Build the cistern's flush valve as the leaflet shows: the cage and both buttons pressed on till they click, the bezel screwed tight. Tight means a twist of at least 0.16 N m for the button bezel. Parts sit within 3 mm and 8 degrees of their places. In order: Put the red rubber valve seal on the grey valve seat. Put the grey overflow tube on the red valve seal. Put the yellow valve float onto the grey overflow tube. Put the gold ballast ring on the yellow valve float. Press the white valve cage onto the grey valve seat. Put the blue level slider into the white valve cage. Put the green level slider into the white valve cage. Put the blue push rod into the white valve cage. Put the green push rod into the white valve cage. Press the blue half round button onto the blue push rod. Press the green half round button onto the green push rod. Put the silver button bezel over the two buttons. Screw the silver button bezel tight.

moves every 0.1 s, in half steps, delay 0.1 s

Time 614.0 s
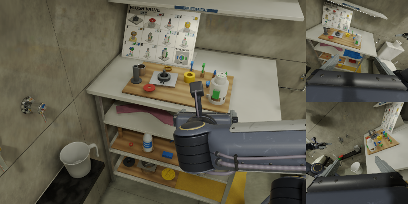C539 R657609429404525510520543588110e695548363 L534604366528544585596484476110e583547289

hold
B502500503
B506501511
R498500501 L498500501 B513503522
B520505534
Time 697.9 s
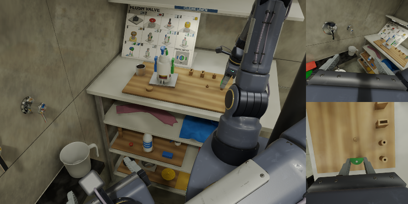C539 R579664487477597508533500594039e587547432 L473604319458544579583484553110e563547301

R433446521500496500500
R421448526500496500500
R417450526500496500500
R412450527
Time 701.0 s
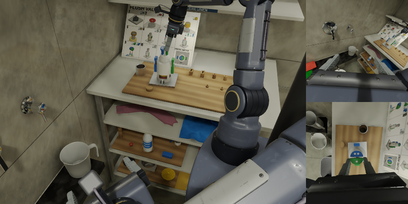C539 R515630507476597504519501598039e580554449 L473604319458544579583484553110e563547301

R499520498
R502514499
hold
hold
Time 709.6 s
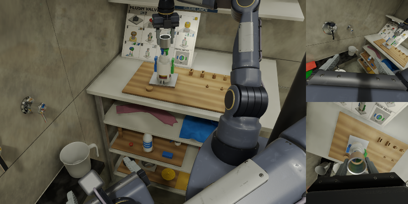C539 R512623507500600500599500516051e581570469 L473604319458544579583484553110e563547301

R500512497
R500528497
R502542499
R502546499
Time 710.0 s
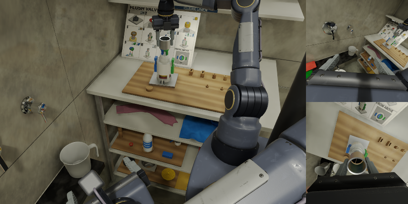C539 R512627507500600500599500515051e581571470 L473604319458544579583484553110e563547301

R502542499
R502534499500508500500
R502518499500548500500e497502502
R502504499500592500500e492490493
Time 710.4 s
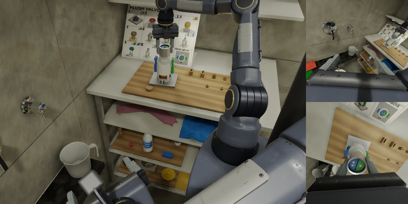C539 R512636507500600500600500509051e581572471 L473604319458544579583484553110e563547301

R502500499500614500500
R503500498500620500500
R503500498500620500500e490488487
R503500498499620498500
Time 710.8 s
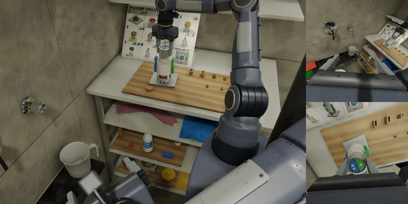C539 R512636507500600500573500432051e579568468 L473604319458544579583484553110e563547301

R503500498499616498500
R503500498500620500500
R503500498500620500500
R503500498499620498500e491492492
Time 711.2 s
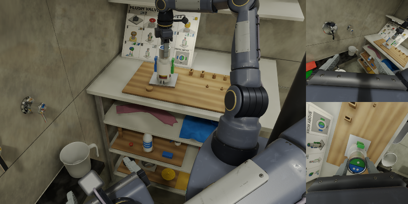C539 R512636507500600500495500400051e577565465 L473604319458544579583484553110e563547301

R503500498499620498500
R503500498500620500500
R503500498500618500500
R503500498500620500500
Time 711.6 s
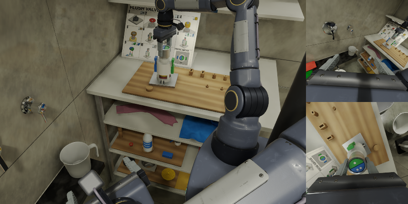C539 R512636507500600500420500441051e575563462 L473604319458544579583484553110e563547301

R503500498500620500500e492494493
R503500498500618500500
R503500498500616500500
R503500498500620500500
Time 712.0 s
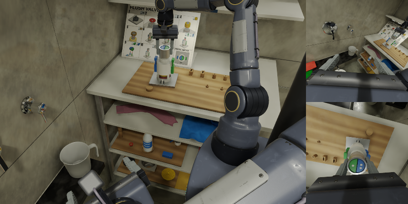C539 R512636508500600500403500525051e573562460 L473604319458544579583484553110e563547301

R503500498500620500500
R502500499500618500500e494496495
R502500499500616500500
R502500499500610500500
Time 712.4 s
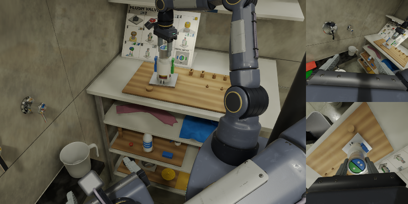C539 R512636507500600500457500590051e571560458 L473604319458544579583484553110e563547301

R502500499500570500500
R502500499500524500500
hold
hold
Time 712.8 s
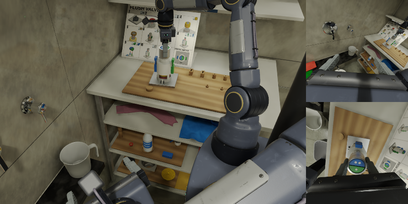C539 R512636507500600500498500600051e570560458 L473604319458544579583484553110e563547301

R502500499500500500514
R502500499500500500510
hold
hold
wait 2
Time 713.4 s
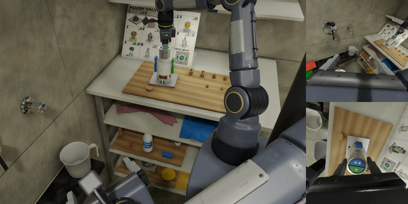C539 R512637508500600500498500600061e570560458 L473604319458544579583484553110e563547301

R502498499500492500500
R502498499500452500500
R502498499500408500500
R500498497500386500500e511506511
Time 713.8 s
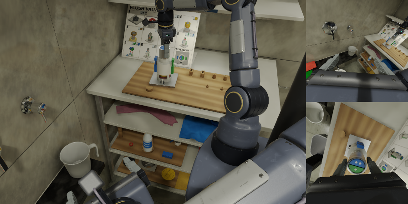C539 R512637508500600500464500593061e570560458 L473604319458544579583484553110e563547301

R500498497500382500500
R502498499500380500500
R502498499500382500500
R502498499500380500500
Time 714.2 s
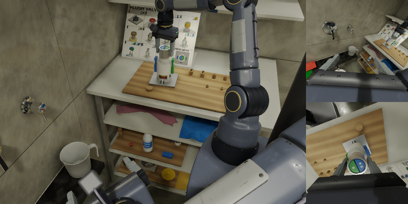C539 R512636507500600500405500532061e573561460 L473604319458544579583484553110e563547301

R502500499500380500500e513512513
R502500499500382500500
R502498499500380500500
R500496497500380500500
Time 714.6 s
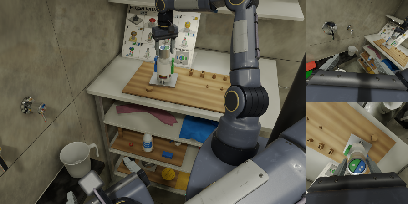C539 R512637508500600500415500447061e575563463 L473604319458544579583484553110e563547301

R500498497500380500500e511512514
R502500499500382500500
R502500499500384500500
R500498497500380500500
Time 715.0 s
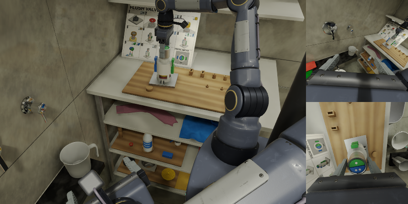C539 R512637507500600500486500401061e577566465 L473604319458544579583484553110e563547301

R500498497500380500500e511514514
R502498499500382500500
R502500499500382500500
R502498499500380500500e511518517
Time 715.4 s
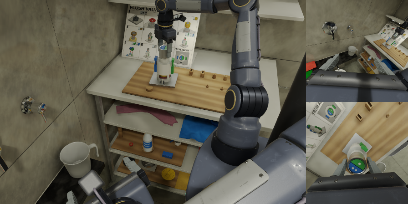C539 R512637507500600500569500428061e579568468 L473604319458544579583484553110e563547301

R502498499500384500500
R502498499500384500500
R500498497500390500496
R500498497500432500500
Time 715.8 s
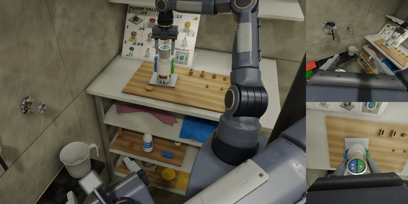C539 R512636507500600500600500504061e581572471 L473604319458544579583484553110e563547301

R502498499500474500500
hold
hold
R500500497500500500496
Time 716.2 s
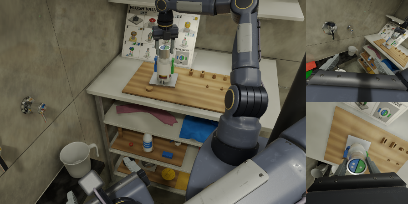C539 R512636507500600500599500516057e581572471 L473604319458544579583484553110e563547301

hold
R502498499500500500496
hold
hold
R502498499501508502500
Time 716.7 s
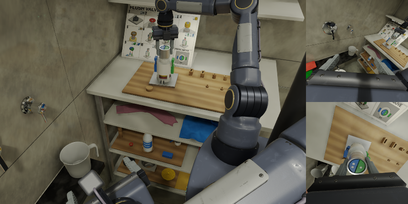C539 R512637507500600500599500516052e581573472 L473604319458544579583484553110e563547301

R502498499503550500496e499496496
R502498499502592499500
R502498499500616500500
R502498499500620500500
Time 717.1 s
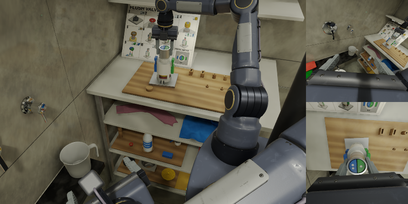C539 R512637507500600500592500460052e580570469 L473604319458544579583484553110e563547301

R502498499500618500500
R502498499500616500500e491488489
R503498498502620499500
R503498498502618499500
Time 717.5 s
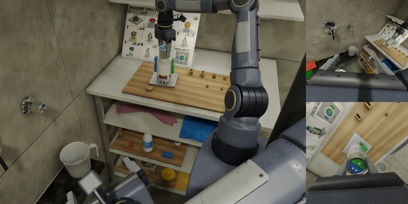C539 R512637507500600500526500403052e578567466 L473604319458544579583484553110e563547301

R503498498500616500500
R503498498500618500500e493490491
R503498498500620500500
R503498498500616500500
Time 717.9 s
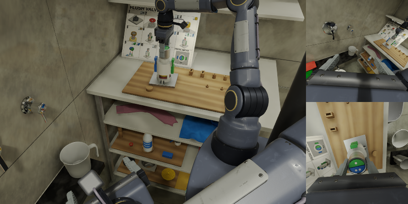C539 R512637507500600500444500417052e576564464 L473604319458544579583484553110e563547301

R503498498500620500500
R503498498502620499500
R503498498502620499500e492494493
R503498498500618500500
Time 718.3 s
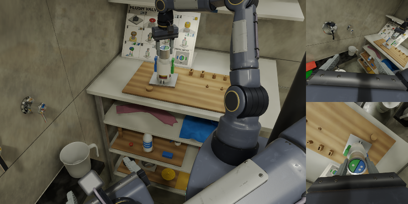C539 R512637508500600500400500492052e574562461 L473604319458544579583484553110e563547301

R503498498500618500500
R502498499502620499500
R502498499500618500500
R502496499500618500500
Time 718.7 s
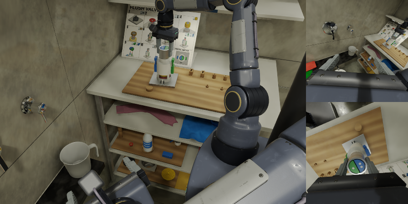C539 R512637508500600500431500573052e571561459 L473604319458544579583484553110e563547301

R502496499500616500500e494496495
R502496499500610500500
R502496499500570500500
R502496499500526500500
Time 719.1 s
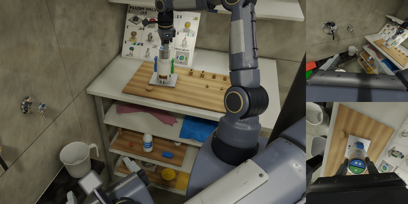C539 R512637507500600500496500600052e570560458 L473604319458544579583484553110e563547301

hold
hold
R502496499500500500514
R502496499500500500509
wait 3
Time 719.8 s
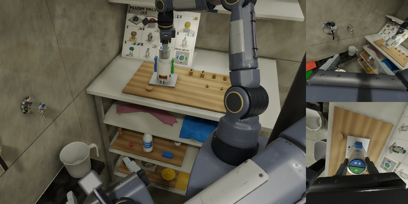C539 R512637508500600500498500600060e570560458 L473604319458544579583484553110e563547301

hold
R502500499500492500500
R502500499500452500500
R503500498500408500500
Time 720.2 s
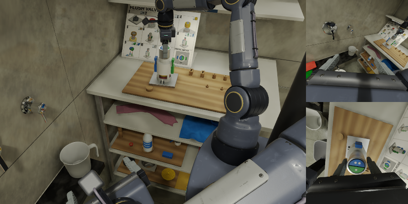C539 R512637508500600500492500600061e570560458 L473604319458544579583484553110e563547301

R502498496500386500500
R500498497500382500500e511510511
R502498499500382500500
R502498499500382500500
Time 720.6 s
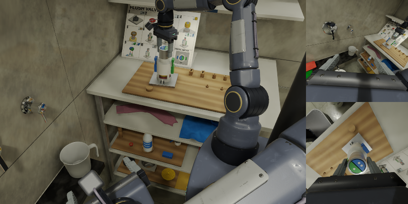C539 R512637507500600500421500561061e572561460 L473604319458544579583484553110e563547301

R502498499500380500500
R500500497500380500500
R502498499500382500500e511510514
R502498499500380500500
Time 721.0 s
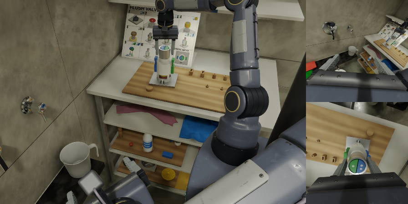C539 R512637507500600500403500477061e574563462 L473604319458544579583484553110e563547301

R502500499500382500500
R500498497500380500500
R502498499500380500500e511514514
R502498499500382500500
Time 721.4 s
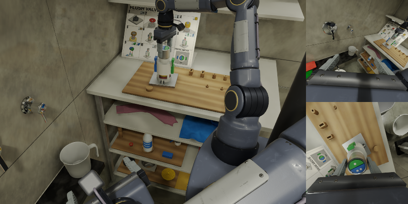C539 R512637507500600500455500410061e576565464 L473604319458544579583484553110e563547301

R502500499500382500500
R500498497500382500500e511512514
R502498499500382500500
R502498499500382500500
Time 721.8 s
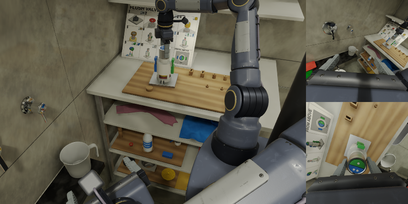C539 R512637507500600500542500409061e579568467 L473604319458544579583484553110e563547301

R500498497500382500500e511516514
R500498497500382500500
R502500499500384500500
R502498499501388502496e511518514
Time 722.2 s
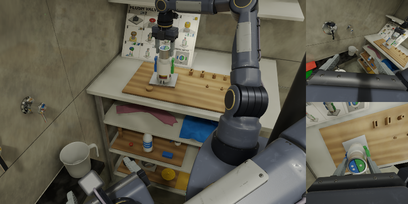C539 R512637507501600500597499474061e581571470 L473604319458544579583484553110e563547301

R500498497500432500500
R502498499500476500500
R500498497
R500498497500500500496
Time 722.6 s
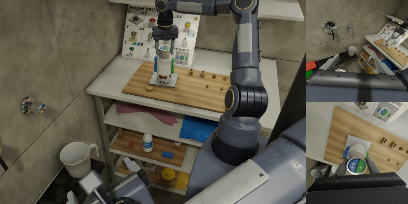C539 R512637507500600500599500516057e582573472 L473604319458544579583484553110e563547301

hold
R502498499500502500496
hold
R502500499500508500500
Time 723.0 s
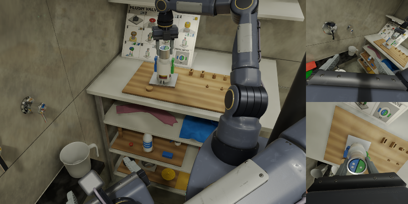C539 R512637507501600500599499515051e582573472 L473604319458544579583484553110e563547301

R502500499500548500500
R502500499501592502496
R502500499503614500500
R502500499502618499500e493486488
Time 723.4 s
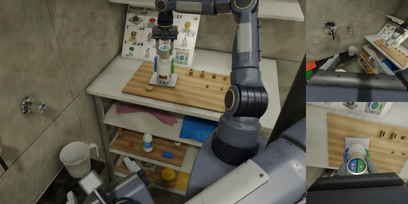C539 R512637507500600500595500470051e580570469 L473604319458544579583484553110e563547301

R502500499500616500500
R502500499500620500500
R503500498500622500500
R503500498500620500500
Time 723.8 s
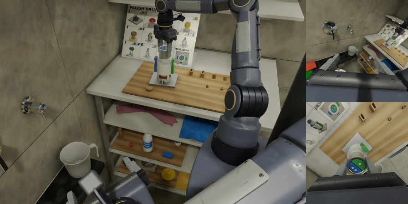C539 R512637507500600500538500407051e578567466 L473604319458544579583484553110e563547301

R503500498502618499500e493490491
R503498498502620499500
R503498498500618500500
R503498498500616500500
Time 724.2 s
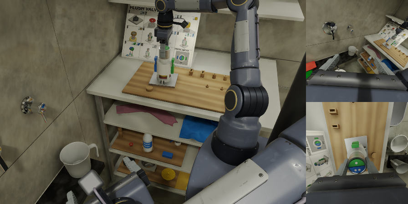C539 R512637507500600500452500412051e576564464 L473604319458544579583484553110e563547301

R503498498502620499500
R503498498502618499500e491494492
R503498498500616500500
R503498498500618500500
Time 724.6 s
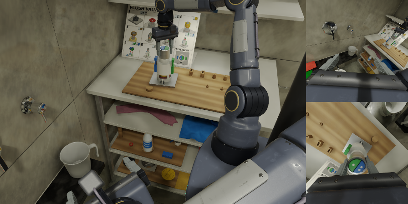C539 R512637508500600500402500481051e574563462 L473604319458544579583484553110e563547301

R503498498502620499500
R503498498500620500500
R503498498500618500500
R503498498500618500500e494496495
